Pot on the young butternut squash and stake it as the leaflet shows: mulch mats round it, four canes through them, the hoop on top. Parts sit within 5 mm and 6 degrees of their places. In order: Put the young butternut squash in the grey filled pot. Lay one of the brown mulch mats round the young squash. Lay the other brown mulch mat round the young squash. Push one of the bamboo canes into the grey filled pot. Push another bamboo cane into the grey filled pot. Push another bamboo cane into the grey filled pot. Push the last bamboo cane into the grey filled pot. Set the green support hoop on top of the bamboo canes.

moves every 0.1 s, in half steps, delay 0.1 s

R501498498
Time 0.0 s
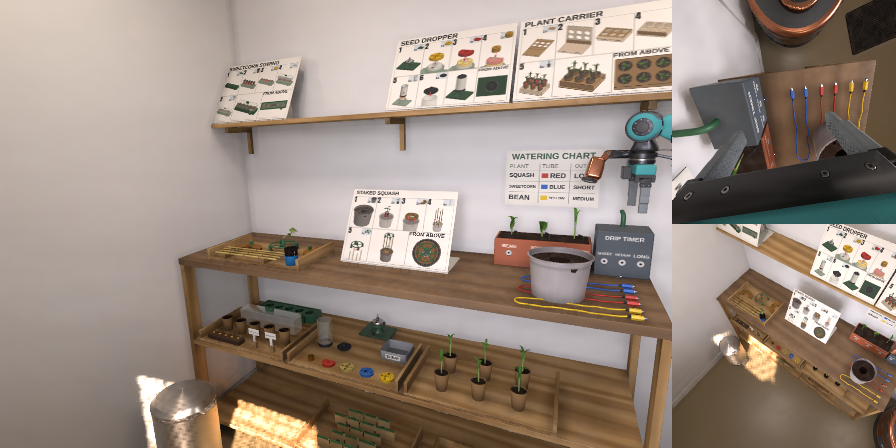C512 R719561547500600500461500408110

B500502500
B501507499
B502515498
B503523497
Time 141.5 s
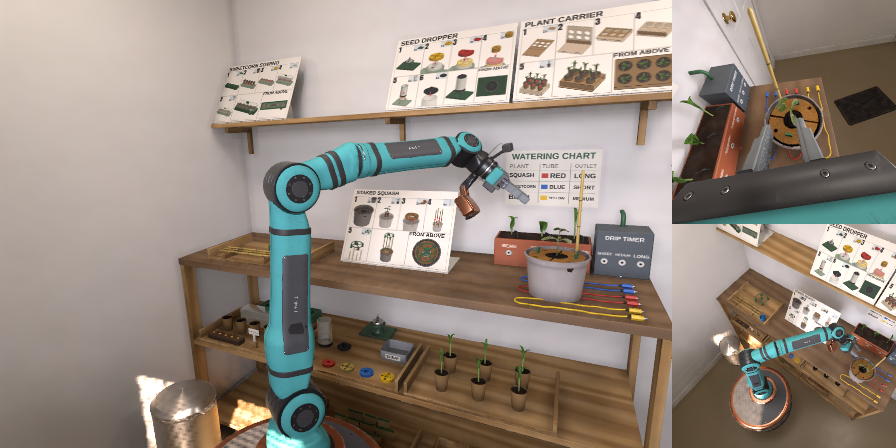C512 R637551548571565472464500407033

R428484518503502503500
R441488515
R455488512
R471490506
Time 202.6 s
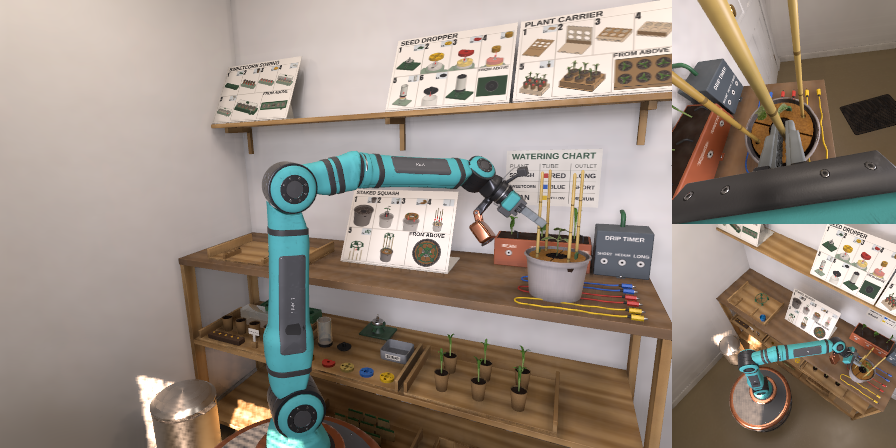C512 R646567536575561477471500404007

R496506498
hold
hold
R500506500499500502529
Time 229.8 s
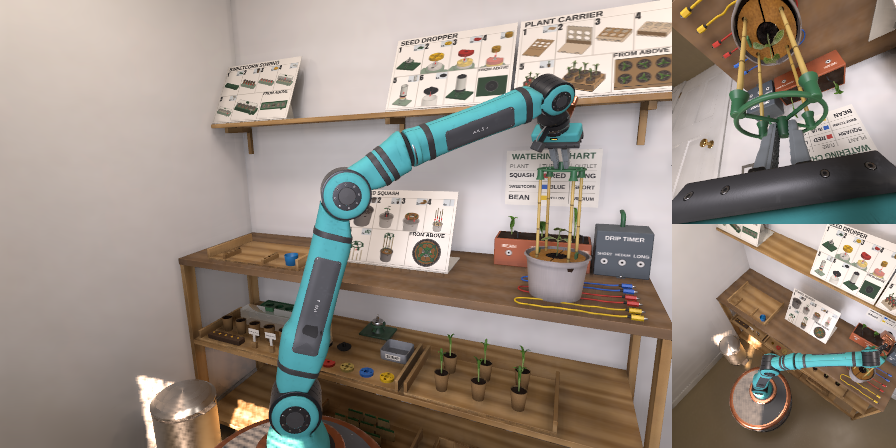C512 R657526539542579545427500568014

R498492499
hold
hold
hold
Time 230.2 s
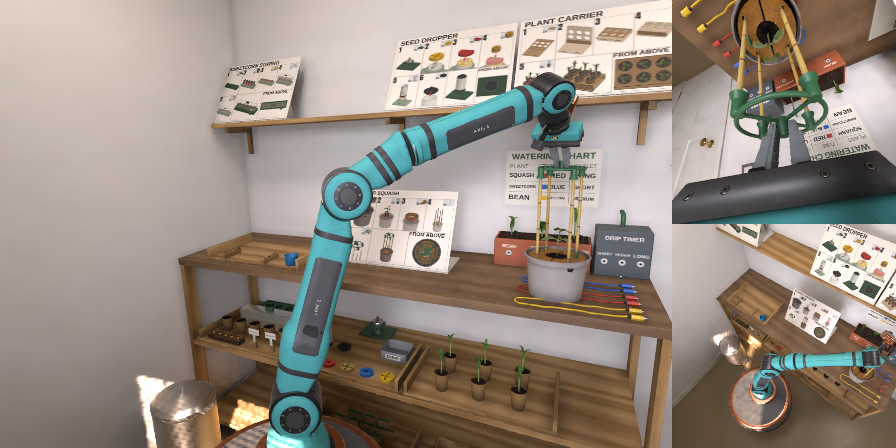C512 R657526539542579545427500568014

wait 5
R496494498
R496490498
R496486498
R496484498
R498484499
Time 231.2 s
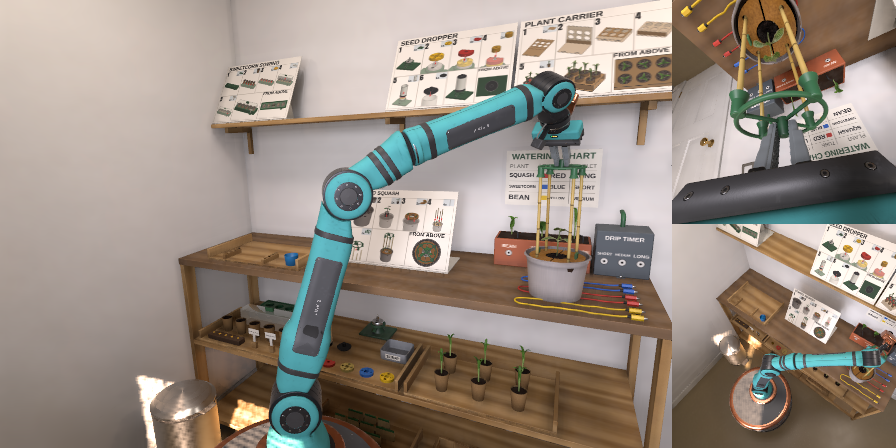C512 R657525538542579545427500568014

R499482497501500498500
R499482497
R496482498
R496484498
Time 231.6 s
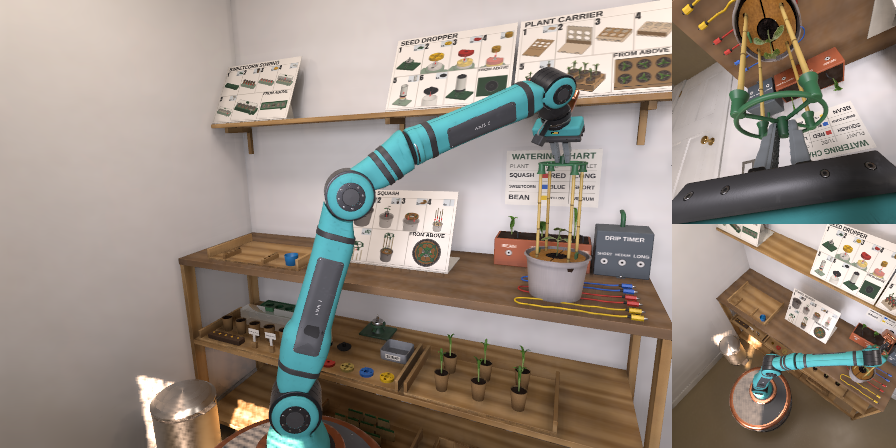C512 R658522538542579545427500568014

R498486499500502500500
hold
hold
hold
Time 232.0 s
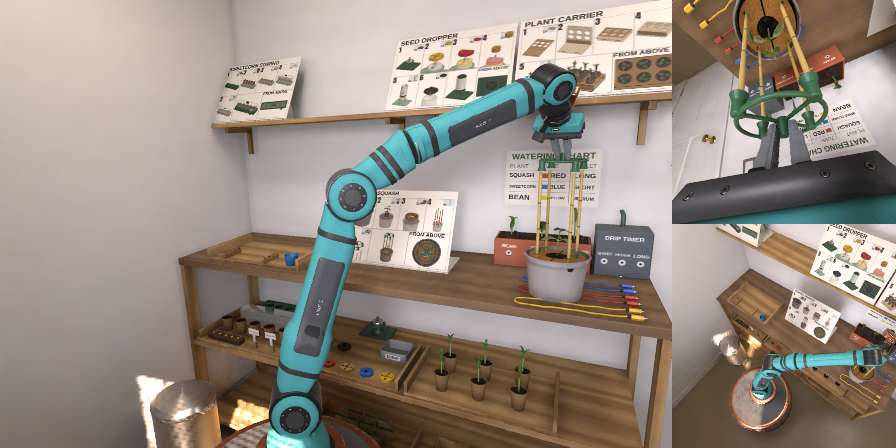C512 R658520538542579545428500569014

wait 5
R496498498
R496502498
R496504498
R496504498
R496506498
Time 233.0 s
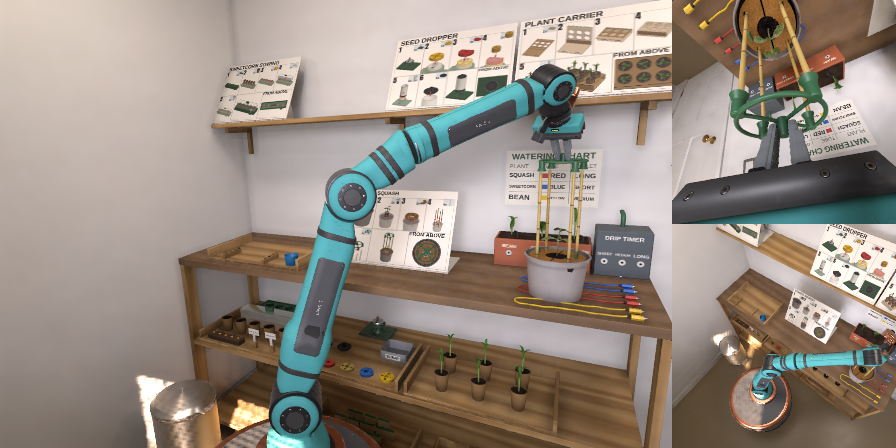C512 R658521538543579545428500569014

R496508498
R496510498
R496510498
R496510498
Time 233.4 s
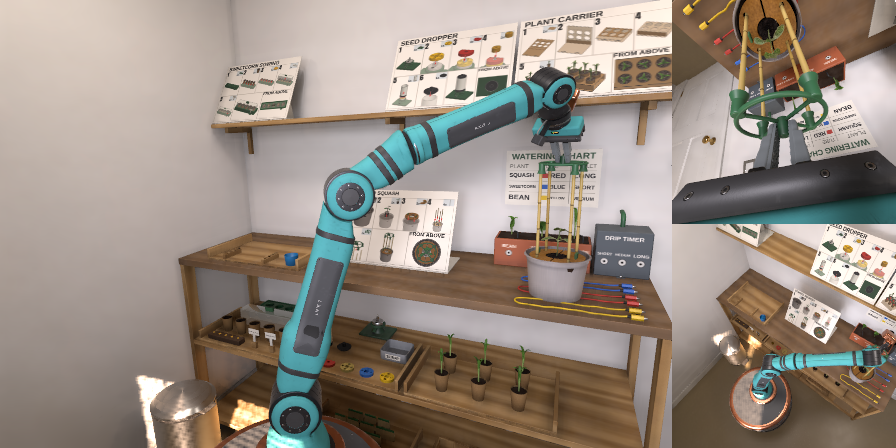C512 R658523538543579545428500569014

R496510498
R496510498
R496510498
R496508498
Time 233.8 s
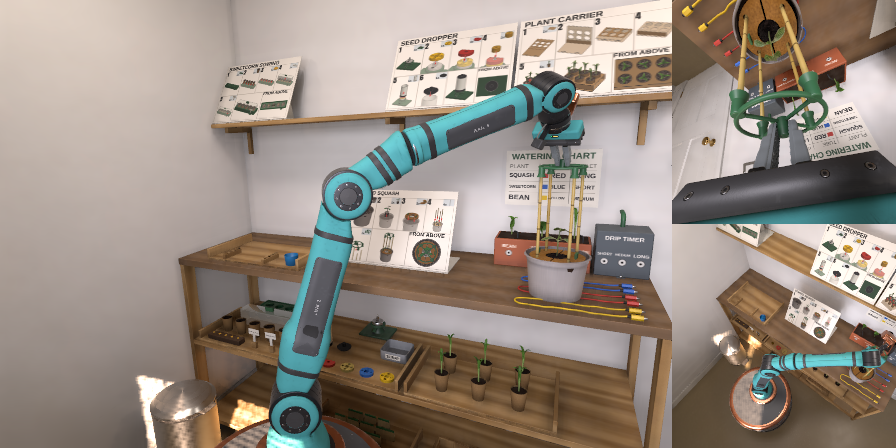C512 R658525538543579545428500569014

R496508500
R497510501
R497510501
R498512499
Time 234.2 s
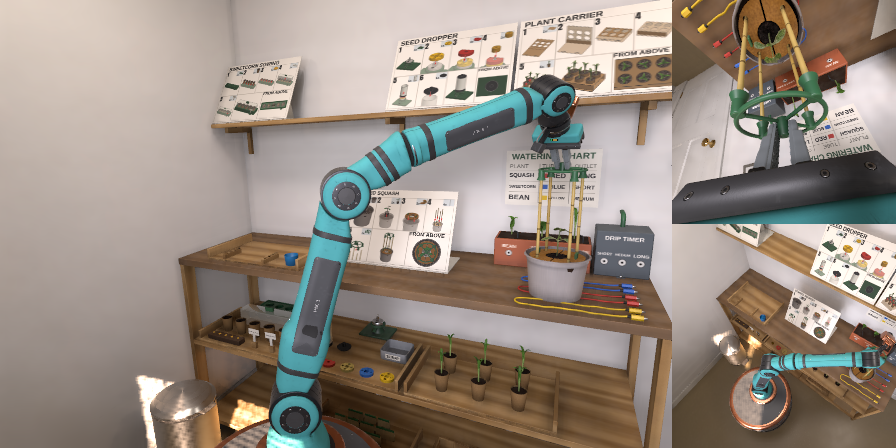C512 R658527538543578545428500569014

R502516501
R504520502
R505524502
R505526502
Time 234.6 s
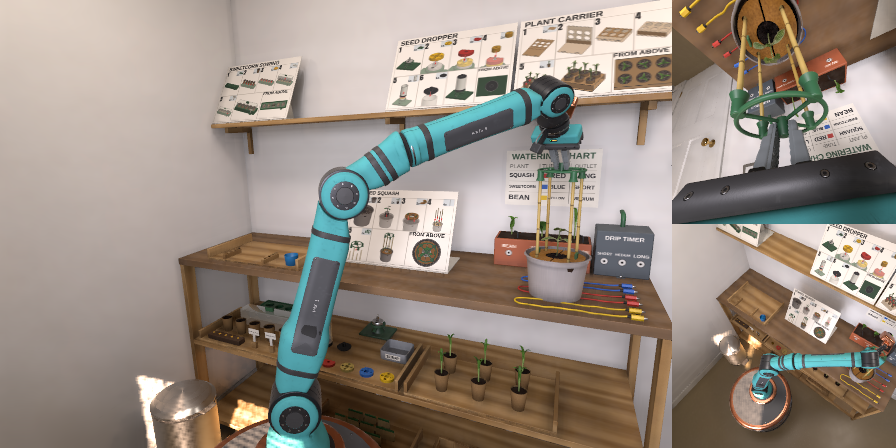C512 R657527538543578545428500569014

hold
R505528502
hold
hold
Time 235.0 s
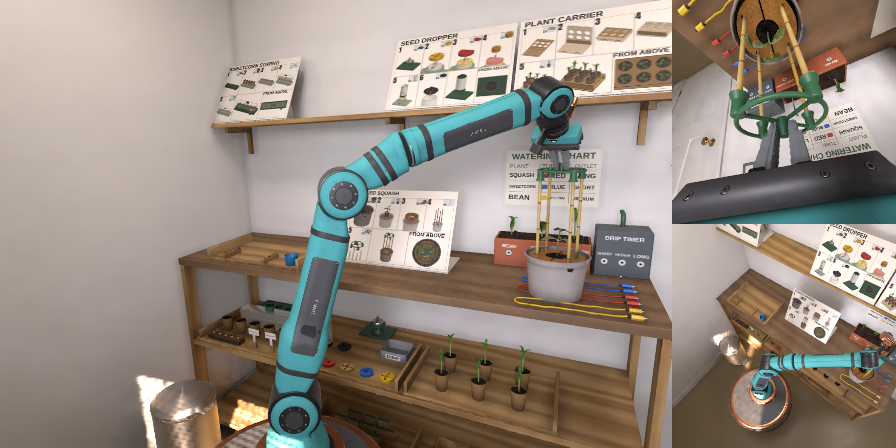C512 R657527538544577546428500569014

hold
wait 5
R505526502
R505524502
R505520502
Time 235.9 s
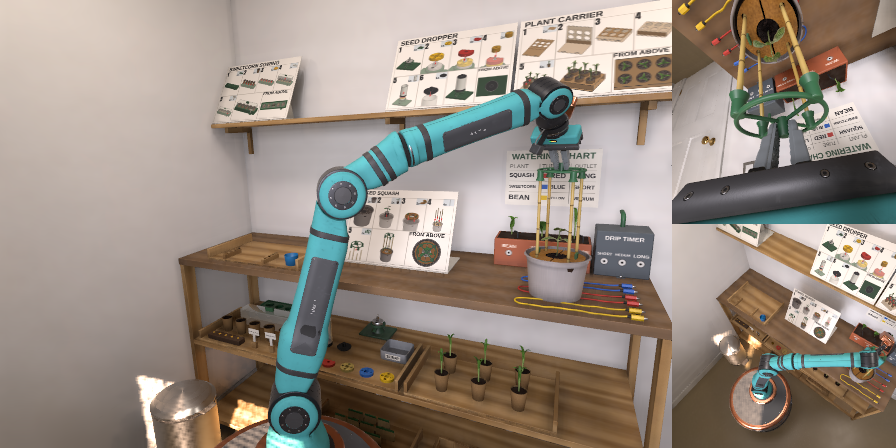C512 R657527538544577546428500569014

R504518502
R502514501
R500510500
R500506500
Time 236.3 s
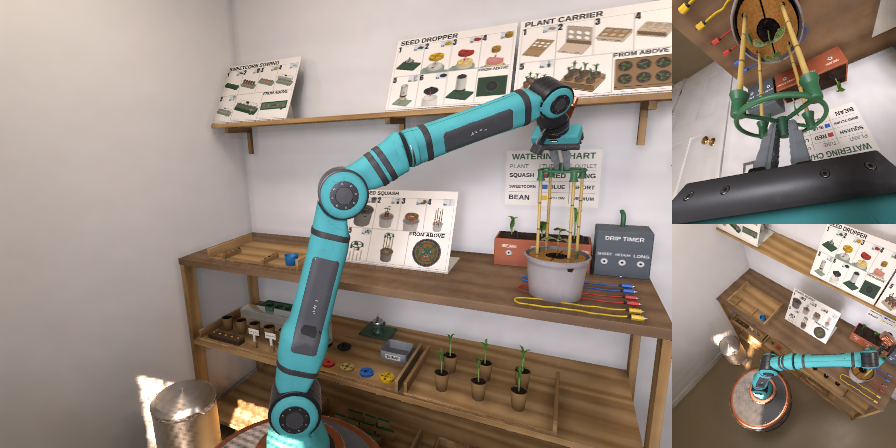C512 R658527538544577546428500569014

R498502499
R496498498
R496494498
R496492498
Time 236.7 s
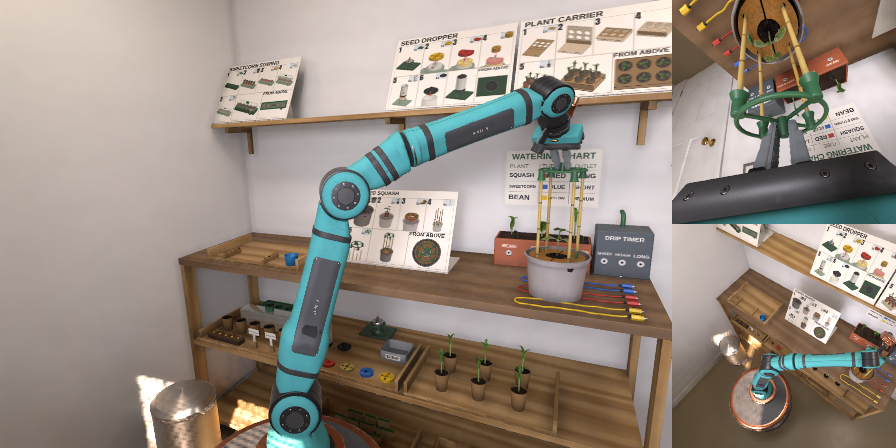C512 R658527538543578545428500569014

R496490498
hold
R495492498
hold
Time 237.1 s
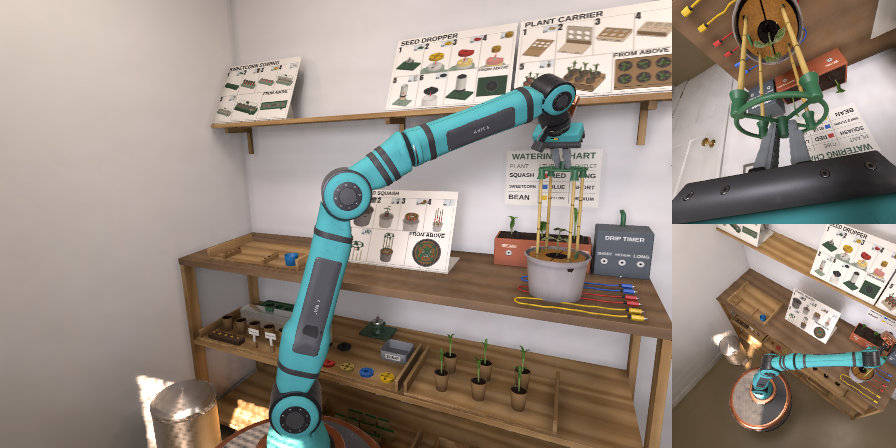C512 R658526538543579545428500569014

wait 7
R496498498
R496500500
R496500500501500498500
R496502500
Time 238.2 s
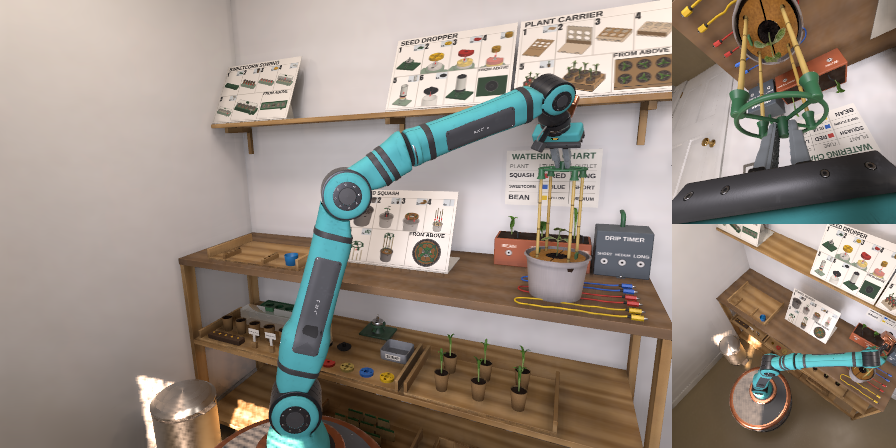C512 R658526538543579545428500569014

hold
R496502498501500498500
R496500498
R496500498
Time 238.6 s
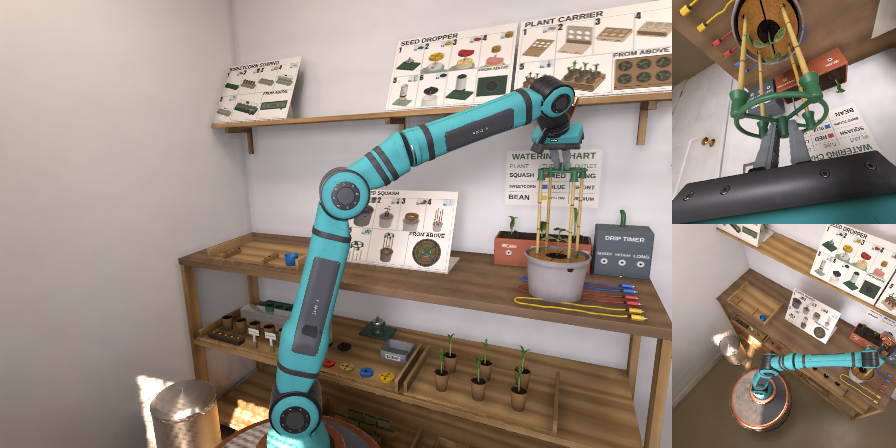C512 R658527538543578545428500569014

hold
hold
R497500501500500500531
hold
hold
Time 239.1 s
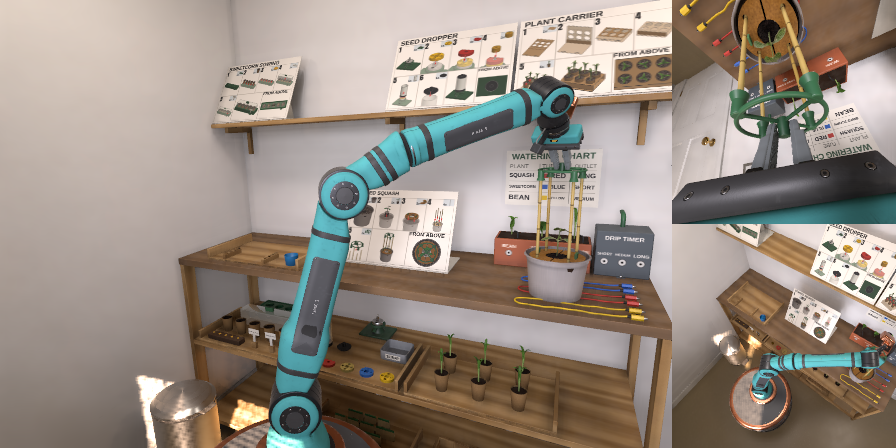C512 R658527538543578545428500569029

hold
hold
hold
hold
R493486492
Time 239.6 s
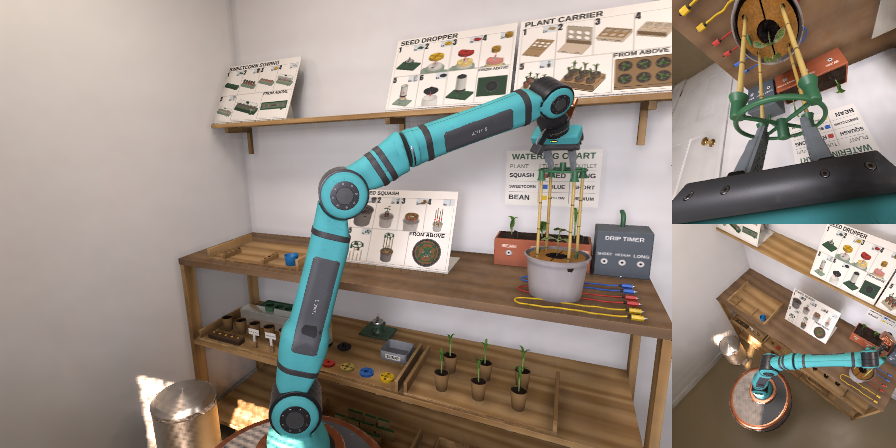C512 R658528538543578545428500569045

R487476485
R476460476
R468452470499500502500
R457450463496500505500
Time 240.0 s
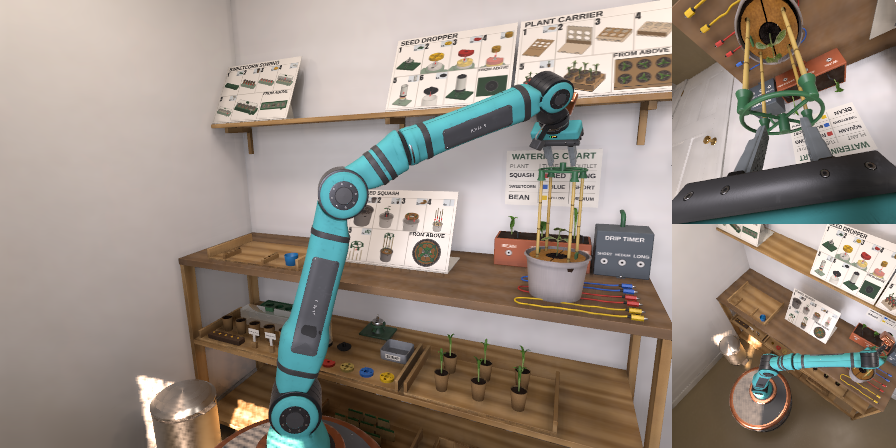C512 R656523536544578545428500569045

R454454457489502510507
R443460450484504517500
R436466447479506521510
R430470446476506524500
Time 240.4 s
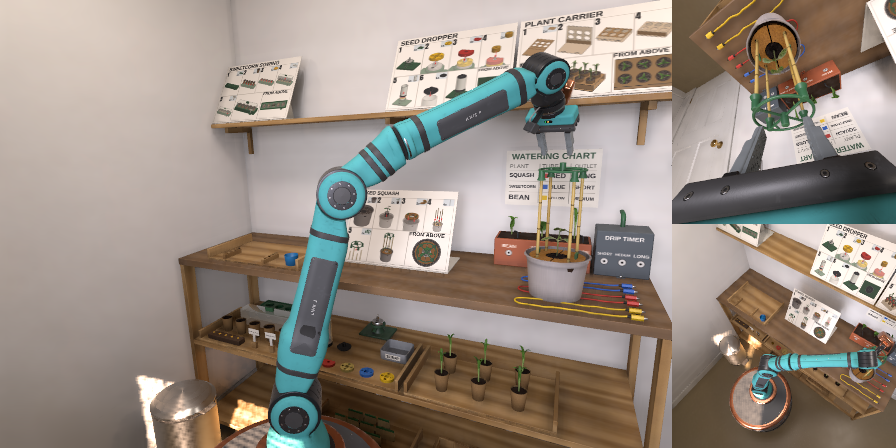C512 R647516528539583539429500570059

R427472447475506526506
R431474449476504524500
R437474450479504523506
R448478455480504520500
